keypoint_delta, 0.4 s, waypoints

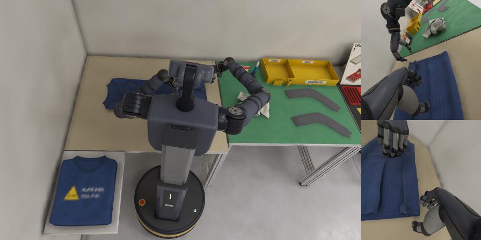R 289 1255 1197, 0 100 0, -89 0 45, 47, tips 15 16 124, 21 78 125, 4 78 125, -12 78 122, -28 80 110. L 92 1240 1051, -1 100 0, -86 -1 -52, 48, tips 15 -16 124, 21 -78 125, 4 -79 125, -13 -79 122, -28 -81 109. Base. Camera 1338, 7 82 56, 100 -9 0

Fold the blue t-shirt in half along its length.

R484509511508500527485498473t500499500i500501500m500501500r500501500l500502500 L653519486487500528515499472t500500500i500500500m500500500r500500500l500500500 B500500500
